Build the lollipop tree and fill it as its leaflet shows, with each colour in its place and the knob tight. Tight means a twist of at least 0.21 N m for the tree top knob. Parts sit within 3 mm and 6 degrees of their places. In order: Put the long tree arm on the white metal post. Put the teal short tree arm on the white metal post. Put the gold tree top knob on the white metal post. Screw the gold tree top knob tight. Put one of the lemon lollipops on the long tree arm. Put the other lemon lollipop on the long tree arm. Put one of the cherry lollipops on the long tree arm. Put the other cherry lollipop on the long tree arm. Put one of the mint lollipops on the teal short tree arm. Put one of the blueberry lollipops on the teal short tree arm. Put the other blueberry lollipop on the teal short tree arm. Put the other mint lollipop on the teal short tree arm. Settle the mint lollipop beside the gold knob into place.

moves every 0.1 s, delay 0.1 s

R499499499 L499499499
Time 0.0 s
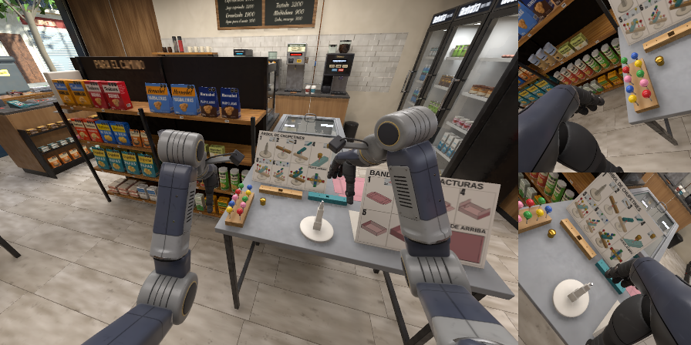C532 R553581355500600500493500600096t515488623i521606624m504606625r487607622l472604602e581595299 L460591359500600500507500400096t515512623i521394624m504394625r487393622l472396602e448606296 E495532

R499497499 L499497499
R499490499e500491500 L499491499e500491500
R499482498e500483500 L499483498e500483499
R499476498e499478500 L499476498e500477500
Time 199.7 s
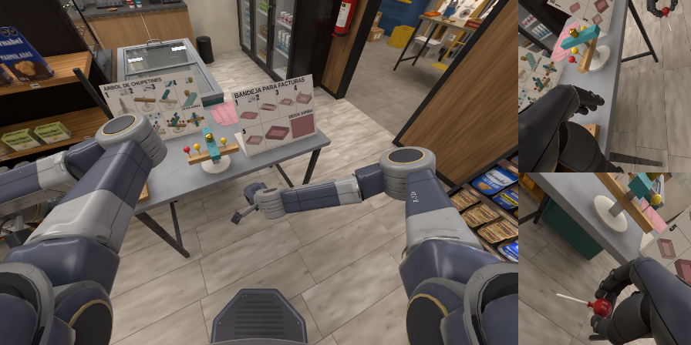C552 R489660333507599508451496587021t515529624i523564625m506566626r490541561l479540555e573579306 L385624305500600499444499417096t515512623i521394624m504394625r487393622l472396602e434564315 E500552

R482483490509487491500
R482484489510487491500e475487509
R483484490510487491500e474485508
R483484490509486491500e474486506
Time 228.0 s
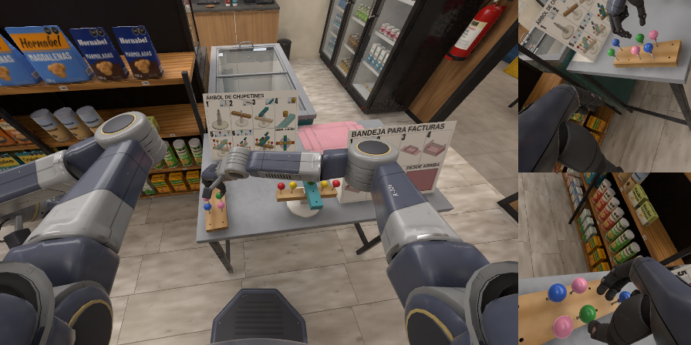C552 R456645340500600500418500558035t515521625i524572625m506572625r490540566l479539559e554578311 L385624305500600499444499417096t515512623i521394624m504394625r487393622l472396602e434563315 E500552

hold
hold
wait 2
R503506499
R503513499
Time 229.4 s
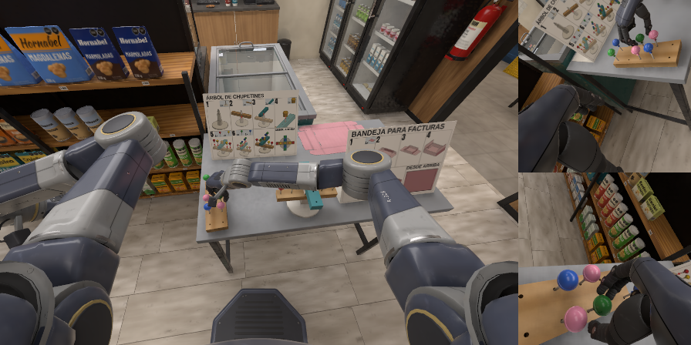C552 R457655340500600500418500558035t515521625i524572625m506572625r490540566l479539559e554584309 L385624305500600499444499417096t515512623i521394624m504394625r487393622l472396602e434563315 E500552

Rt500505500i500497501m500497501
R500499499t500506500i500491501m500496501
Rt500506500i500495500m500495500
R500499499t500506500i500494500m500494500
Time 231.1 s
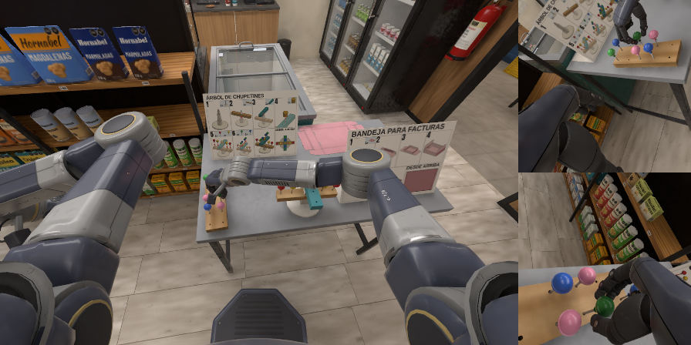C552 R457654341500600500418500558020t515530624i524563625m506566625r490541562l479540557e553582310 L385624305500600499444499417096t515512623i521394624m504394625r487393622l472396602e434563315 E500552

R501476499
R501470499t500502500
R501466499i500499500m500499500e504483504
R500466499e503481504
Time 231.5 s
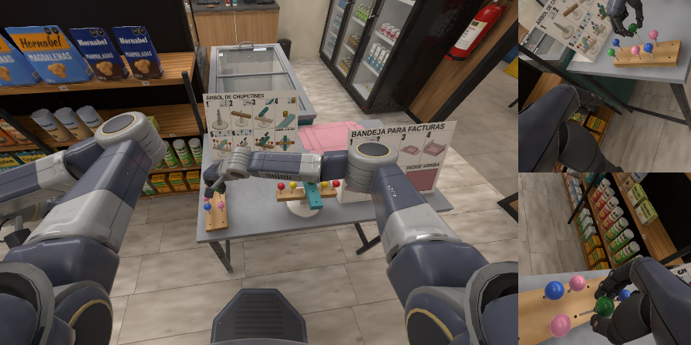C552 R457642341500600500418500558019t515530624i524563625m506565625r490541562l479540556e555576311 L385624305500600499444499417096t515512623i521394624m504394625r487393622l472396602e434563315 E500552

R500473499i499498500m500498500e502484503
R501481499t500502499
R501490499m500498499
Rt500503499
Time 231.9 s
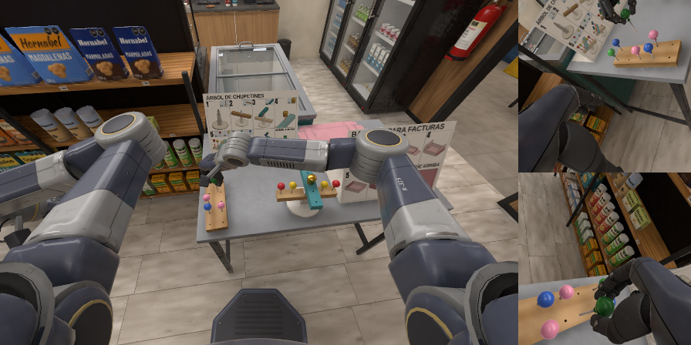C552 R457633341500600500418500558018t515530624i523562626m506565626r490541562l479540556e556571312 L385624305500600499444499417096t515512623i521394624m504394625r487393622l472396602e434563315 E500552

R501499499
hold
R503499499500499501500
R511498501
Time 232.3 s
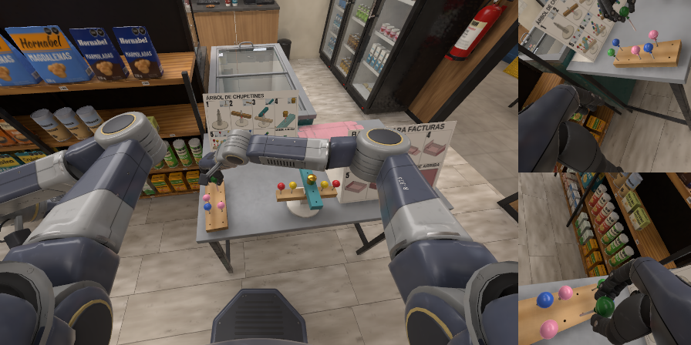C552 R457632341500600500418500557018t515530624i523562626m506564625r490541562l479540556e556571312 L385624305500600499444499417096t515512623i521394624m504394625r487393622l472396602e434563315 E500552

R521496504500498500500
R533493507501496500500e529497495
R543490509501494500500e537494492
R549489510501494500500
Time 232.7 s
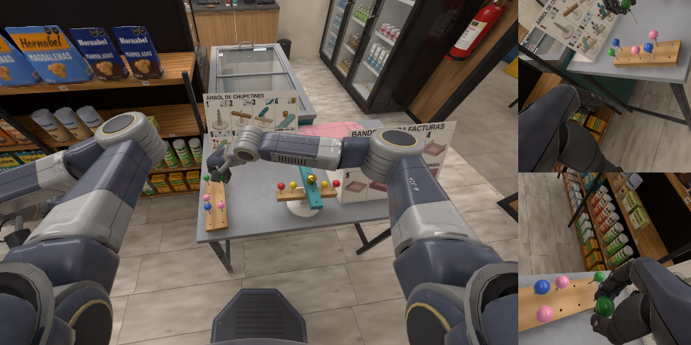C552 R465630343500600501416499555018t515530624i523562626m506564625r490541562l479540556e564571311 L385624305500600499444499417096t515512623i521394624m504394625r487393622l472396602e434563315 E500552

R550488510501494500500
R550489510501493500500
R549490511501493500500e534500482
R549489512501493500500e531501481
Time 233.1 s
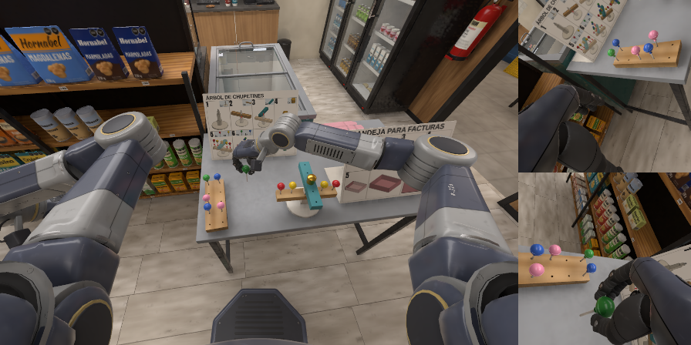C552 R486626348499600503411498546018t515530624i523562626m506564625r490541562l479540556e582570304 L385624305500600499444499417096t515512623i521394624m504394625r487393622l472396602e433563315 E500552

R551488513501494500500e527503481
R551489513501494500500e523506481
R550488513501493500500e519504483
R550488512501493500500e516502485
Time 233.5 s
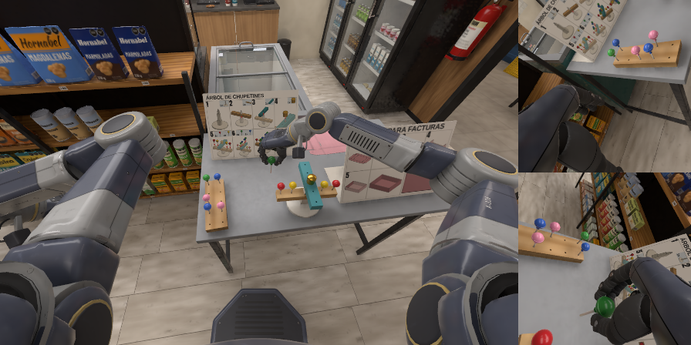C552 R508621354498600505407497538018t515530624i523562626m506564625r490541562l479540556e594572295 L385624305500600499444499417096t515512623i521394624m504394625r487393622l472396602e433563315 E500552

R550489511501493500500e514502486
R547491510501494500500e510500490
R541493509501495500500
R531498507501496499500
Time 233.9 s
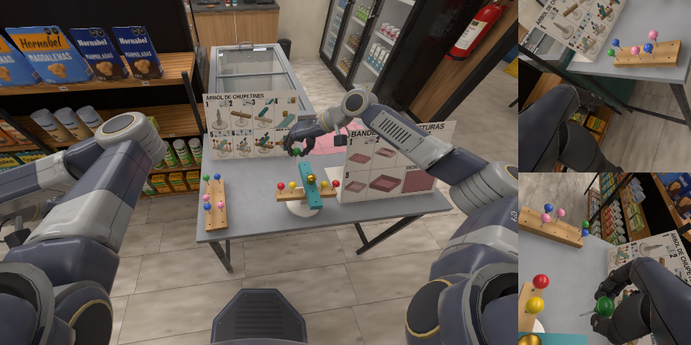C552 R529616359497600506404495528018t515530624i523562626m506564625r490541562l479540556e601572288 L385624305500600499444499417096t515512623i521394624m504394625r487393622l472396602e433563315 E500552

R520503504501497499500
R510503501
hold
hold
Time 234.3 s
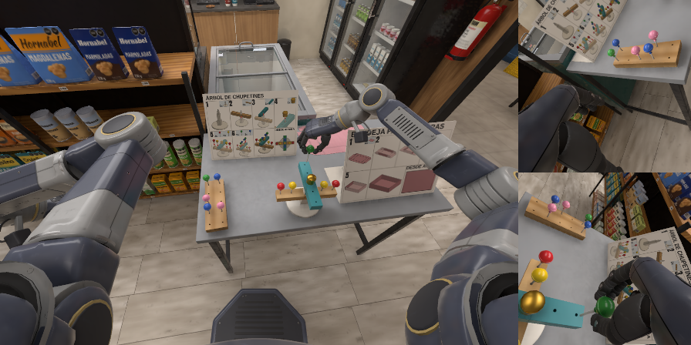C552 R539617361497600507403496524018t515530624i523562626m506564625r490541562l479540556e602574286 L385624305500600499444499417096t515512623i521394624m504394625r487393622l472396602e433563315 E500552

hold
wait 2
R499500499
hold
hold
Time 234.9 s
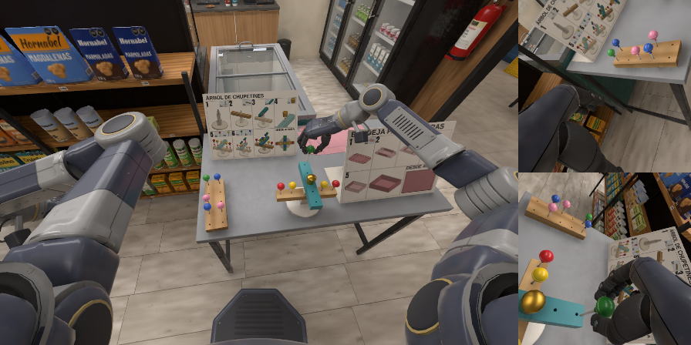C552 R539617361498600507403496524018t515530624i523562626m506564625r490541562l479540556e602574286 L385624305500600499444499417096t515512623i521394624m504394625r487393622l472396602e433563315 E500552

hold
R499500498500500501500
R499501496
R500503496
R500504497
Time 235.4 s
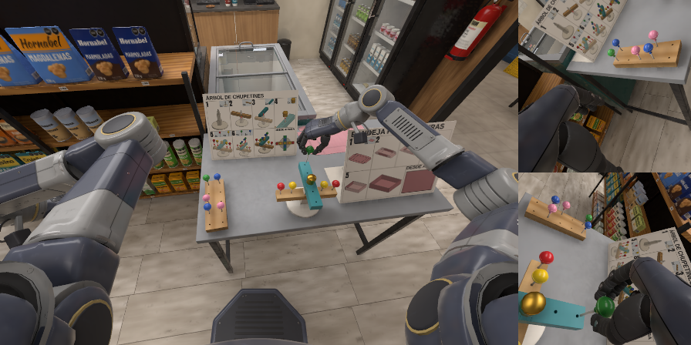C552 R539617361497600507403495524018t515530624i523562626m506564625r490541562l479540556e602574286 L385624305500600499444499417096t515512623i521394624m504394625r487393622l472396602e433563315 E500552

R500503498
hold
hold
R500499499
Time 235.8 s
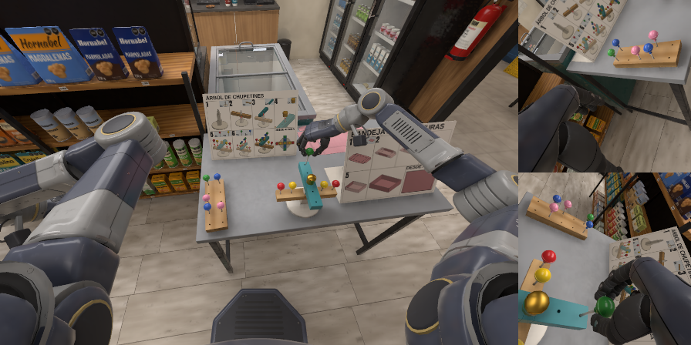C552 R539619360497600507403495524018t515530624i523562626m506564625r490541562l479540556e602575286 L385624305500600499444499417096t515512623i521394624m504394625r487393622l472396602e433563315 E500552

hold
R499500499
R499502500
R498504501
R498504502
hold
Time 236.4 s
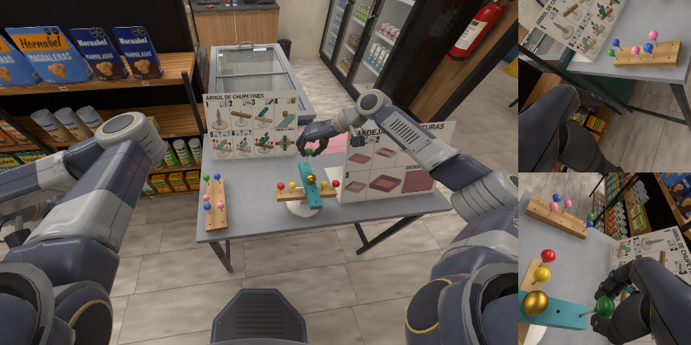C552 R538620361497600507403495524018t515530624i523562626m506564625r490541562l479540556e602576286 L385624305500600499444499417096t515512623i521394624m504394625r487393622l472396602e433563315 E500552

hold
hold
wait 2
R500501499
R500502499
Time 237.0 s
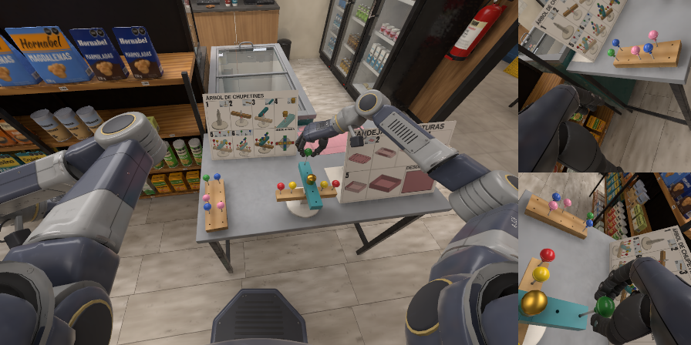C552 R538620361497600507403495524018t515530624i523562626m506564625r490541562l479540556e601576286 L385624305500600499444499417096t515512623i521394624m504394625r487393622l472396602e433563315 E500552

R500504498
R500506498
R501509498e499503500
R501510499e499503500
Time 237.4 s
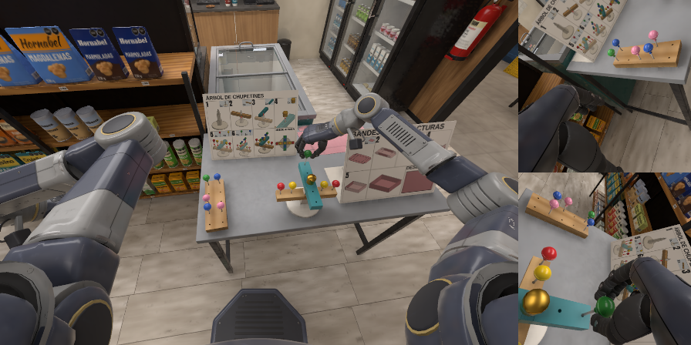C552 R538623361497600507403495524018t515530624i523562625m506564625r490541562l479540556e601577286 L385624305500600499444499417096t515512623i521394624m504394625r487393622l472396602e433563315 E500552

R499507499e498503501
R497503498500500501500e498502501
hold
Rt500502500i500498500m500498500
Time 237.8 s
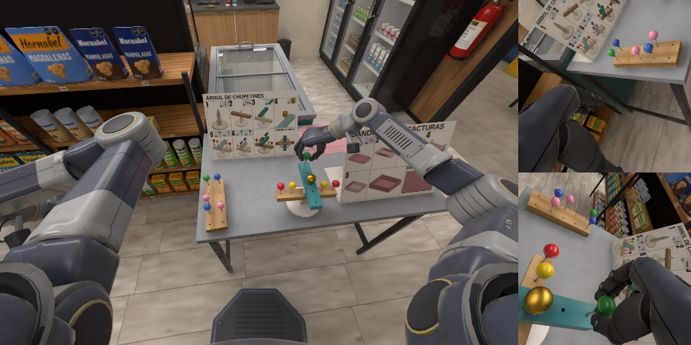C552 R538626361496600507403494524016t515531624i523561625m506564625r490541562l479540556e601578286 L385624305500600499444499417096t515512623i521394624m504394625r487393622l472396602e433564315 E500552

Rm500499500
R500499499
hold
Rt500501500i500500499
Rt500499500i500501500m500501500
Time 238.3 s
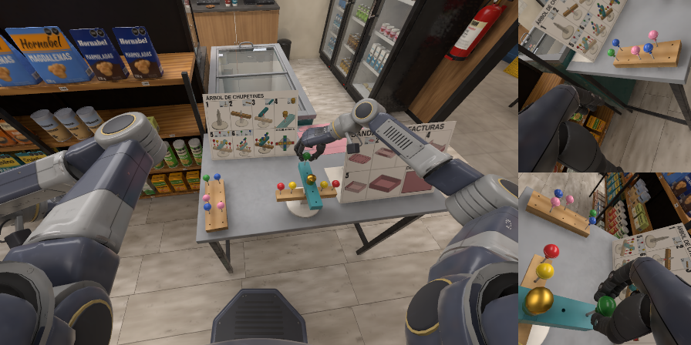C552 R538626361496600507403494524015t515531624i523560626m506563625r490541562l479540556e601578286 L385624305500600499444499417096t515512623i521394624m504394625r487393622l472396602e433564315 E500552

Rt500498500i500503500m500503500
Rt500496500i500504500m500504500
Rt500495500i500505500m500505500
Rt500493500i500509500m500506500r500500502l500500501
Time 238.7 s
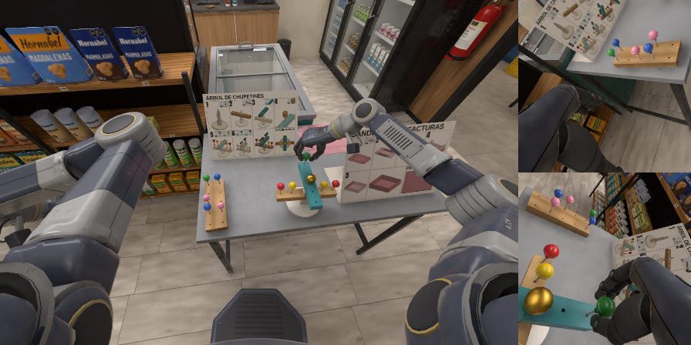C552 R538626361496600507403494524021t515528624i523563625m507567625r490541562l479540556e601578286 L385624305500600499444499417096t515512623i521394624m504394625r487393622l472396602e433564315 E500552

Rl500500502
Rr500500502
Rr500500502
R500498499l500499501
R500490499t500499500r500499501
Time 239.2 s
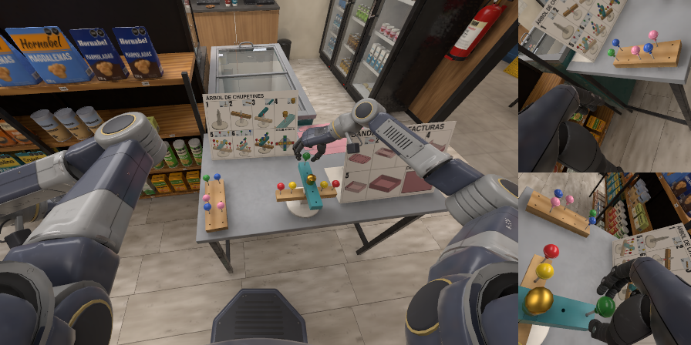C552 R538626361496600507403494524034t515523624i523572625m507572625r490541565l479540558e601578286 L385624305500600499444499417096t515512623i521394624m504394625r487393622l472396602e433564315 E500552

R499481499
R493475499500501500500
R485473499500502500500
R472482498499504499500e493486512
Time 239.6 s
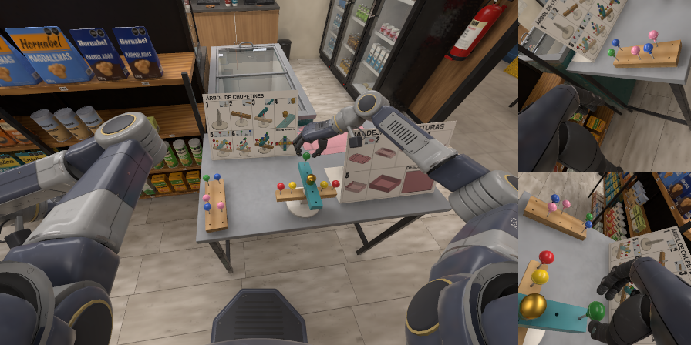C552 R536619361496600507403494524035t515522624i523572625m507572625r490540566l478539559e601575287 L385624305500600499444499417096t515512623i521394624m504394625r487393622l472396602e433564315 E500552

R459494498499506499500e487488517
R453505499499506500500e482494519
R452512500499506500500
R453517500499506500500
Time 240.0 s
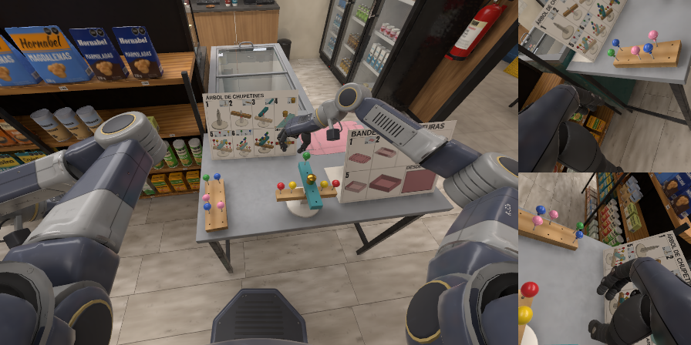C552 R521615361497600506405496532035t515522624i523572625m507572625r490540566l478539559e597570293 L385624305500600499444499417096t515512623i521394624m504394625r487393622l472396602e433563315 E500552

R454518500499506500500
R455519501500506500500e471501519
R454518501500505500500
R454518500499505500500
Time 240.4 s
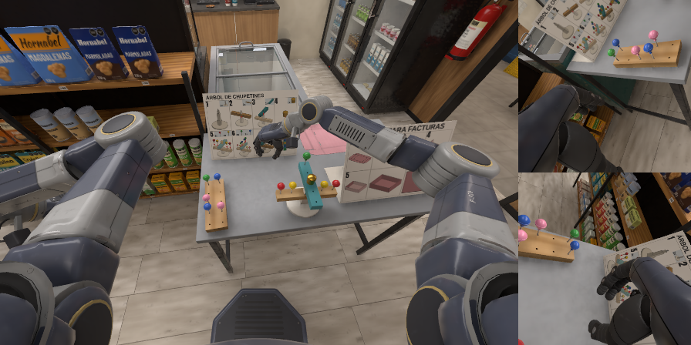C552 R500623362498600504408497540035t515522624i523572625m507572625r490540566l478539559e585571301 L385624305500600499444499417096t515512623i521394624m504394625r487393622l472396602e434563315 E500552

R454519499499506500500
R454518499500506500500e460501515
R453518499500506500500e457501513
R453518500500506500500e454504510
